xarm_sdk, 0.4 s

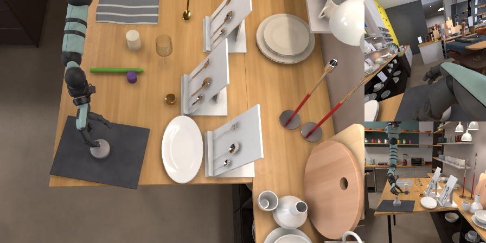R 667 -88 133, 55 55 -62, 74 -67 6, 72, tips 15 3 125, 24 90 125, 5 90 126, -11 40 66, -27 38 59. Base. Camera 1165 105 1387, -35 9 -93, 24 97 0
arm.set_servo_cartesian([667.4, -87.8, 133.4, 174.6, -51.2, 51.9])
arm.set_gripper_position(634)
arm.move_thumb(15.2, 3.5, 124.5)
arm.move_index(24.4, 90.0, 125.5)
arm.move_middle(5.0, 90.2, 125.5)
arm.move_ring(-11.3, 40.3, 65.8)
arm.move_little(-27.1, 37.8, 59.3)
base.move(0.0, 0.0, 0.0)

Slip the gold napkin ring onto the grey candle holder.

arm.set_servo_cartesian([632.0, -1.2, 116.8, 170.1, -42.1, 65.5])
arm.set_gripper_position(636)
arm.move_thumb(15.3, 4.2, 124.4)
arm.move_index(24.6, 90.2, 125.5)
arm.move_middle(5.0, 90.7, 124.9)
arm.move_ring(-11.5, 40.3, 65.9)
arm.move_little(-27.5, 38.3, 58.8)
base.move(0.0, 0.1, 0.0)
